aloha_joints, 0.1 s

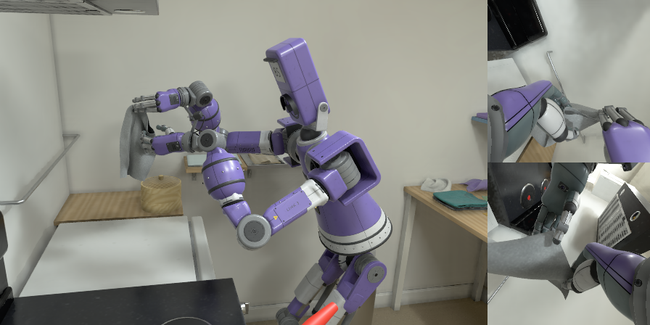R joints 102 30 -36 105 40 -68 -49, 635 -106 505, 96 -22 -18, 24 97 8, 0, tips 15 41 125, 17 52 126, 5 47 125, -12 47 122. L joints 81 12 -32 112 25 -66 135, 592 -57 442, 38 -91 15, -88 -31 36, 35, tips 15 -22 124, 21 -72 125, 4 -72 125, -12 -73 121. Torso joints 448. Base. Camera 586 1221 724, -21 -93 -29, -98 22 2
[1.406, 0.218, -0.559, 1.954, 0.433, -1.148, 2.360, 0.36, 0.015, -0.022, 0.124, 0.021, -0.072, 0.125, 0.004, -0.072, 0.125, -0.012, -0.073, 0.121, 1.780, 0.526, -0.625, 1.841, 0.697, -1.182, -0.850, 0.00, 0.015, 0.041, 0.125, 0.017, 0.052, 0.126, 0.005, 0.047, 0.125, -0.012, 0.047, 0.122, 0.448, 0.000, 0.000, 0.000]

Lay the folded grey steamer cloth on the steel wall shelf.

[1.406, 0.218, -0.559, 1.954, 0.433, -1.149, 2.360, 0.27, 0.015, -0.026, 0.124, 0.021, -0.068, 0.125, 0.004, -0.068, 0.125, -0.012, -0.068, 0.121, 1.780, 0.526, -0.626, 1.841, 0.697, -1.182, -0.850, 0.00, 0.017, 0.065, 0.115, 0.019, 0.036, 0.120, 0.005, 0.041, 0.122, -0.012, 0.047, 0.122, 0.448, 0.000, 0.000, 0.000]
